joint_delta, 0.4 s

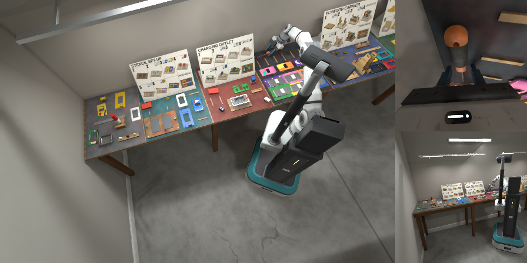R joints -24 55 61 33 68 52, 652 392 13, -20 47 -86, -69 -70 -21, 44. Torso joints 372. Base. Camera -715 314 1226, 36 25 -90, 40 -91 -9

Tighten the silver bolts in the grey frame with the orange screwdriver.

R500502501501498498460 B500500500
